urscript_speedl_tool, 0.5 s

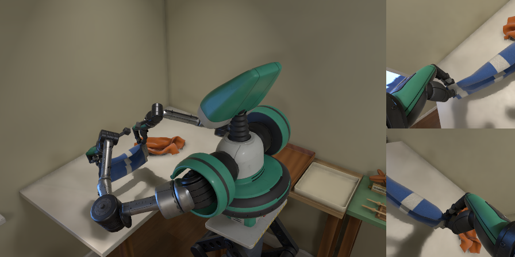R -250 893 1356, 0 100 1, -80 0 60, 3, tips 16 32 125, 25 48 125, 5 51 125, -10 43 56, -22 42 50. L -391 888 1172, 0 100 0, 75 0 -66, 3, tips 15 -37 126, 23 -54 126, 7 -55 125, -10 -43 56, -22 -41 51. Base. Camera 1072, 0 51 86, 100 0 0

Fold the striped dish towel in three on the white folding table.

speedl(in_tool([0.000, 0.000, 0.000, 0.00, 0.00, 0.00]), a=5) # right
rq_move(255) # right
set_thumb([0.000, 0.000, 0.000]) # right
set_index([0.000, 0.000, 0.000]) # right
set_middle([0.000, 0.000, 0.000]) # right
set_ring([0.000, 0.000, 0.000]) # right
set_little([0.000, 0.000, 0.000]) # right
speedl(in_tool([0.000, 0.000, 0.000, 0.00, 0.00, 0.00]), a=5) # left
rq_move(255) # left
set_thumb([0.000, 0.000, 0.000]) # left
set_index([0.000, 0.000, 0.000]) # left
set_middle([0.000, 0.000, 0.000]) # left
set_ring([0.000, 0.000, 0.000]) # left
set_little([0.000, 0.000, 0.000]) # left
set_base([0.000, 0.000, 0.000])
